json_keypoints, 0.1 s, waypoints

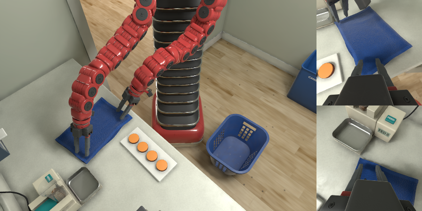R 707 -458 950, 49 -16 -86, -31 -95 0, 38. L 512 -311 949, 28 -56 -78, -89 -45 0, 38. Camera 1107 -84 1846, -58 -4 -81, -1 100 -5
{"right": {"points": [648.9, -438.4, 1052.6, 716.5, -430.5, 949.6, 698.4, -485.3, 949.7]}, "left": {"points": [477.7, -243.5, 1042.8, 485.8, -323.9, 949.6, 537.3, -297.8, 949.4]}}

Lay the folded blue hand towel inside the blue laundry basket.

{"right": {"points": [648.2, -438.3, 1034.9, 715.7, -428.1, 931.7, 697.4, -486.0, 931.8]}, "left": {"points": [474.5, -244.3, 1025.1, 484.2, -325.0, 931.8, 537.6, -296.2, 932.2]}}
